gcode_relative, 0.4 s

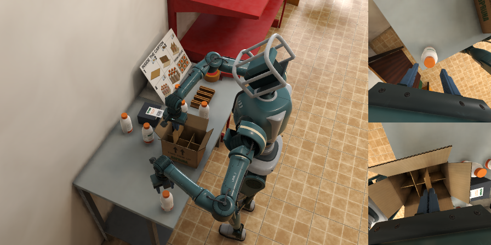R 404 155 1109, 0 -9 -100, 100 0 0, 2. L 327 462 1056, 0 0 -100, -70 -71 1, 55. Base. Camera -48 1089 2432, 25 -58 -78, -92 -39 -1

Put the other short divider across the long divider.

T1 G91 G1 X0.0 Y-0.2 Z-10.3 A0.0 B0.0 C0.0 S0.0
